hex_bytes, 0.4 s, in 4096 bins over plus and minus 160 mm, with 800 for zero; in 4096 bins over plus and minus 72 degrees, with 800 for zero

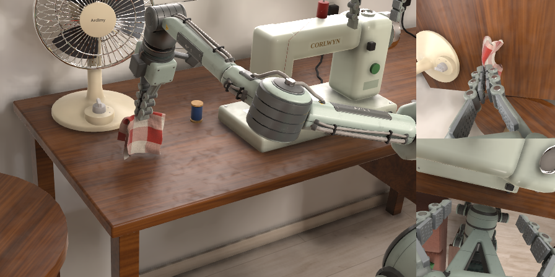R 401 502 1497, 0 100 0, 86 0 52, 116. L -102 653 1308, -19 94 28, 51 34 -79, 2. Camera 1533, 3 48 88, 100 -5 0

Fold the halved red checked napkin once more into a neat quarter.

800800800800800800000800800800800800800FFB
